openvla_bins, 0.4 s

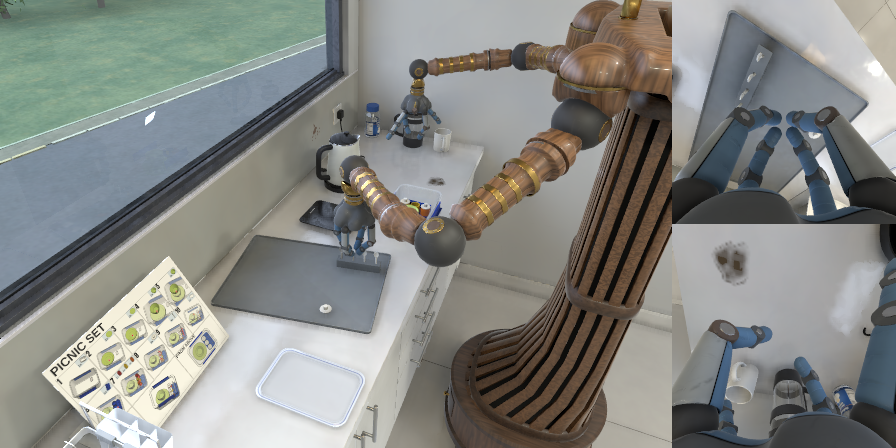R 350 -408 2193, 2 83 56, -55 -46 70, 53, tips 0 -37 179, 146 0 158, 0 36 179, -146 0 157. L 57 77 1543, 2 82 58, 87 27 -41, 17, tips 0 18 179, 18 0 179, 0 -19 179, -18 0 179. Base. Camera 1102, -2 -82 -57

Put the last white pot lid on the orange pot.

128 128 128 128 128 128 70 128 128 128 128 128 128 128 128 128 128 128 128 84 177 93 126 105 112 22 128 128 128 128 128 128 128 128 128 128 128 128 128 128 128
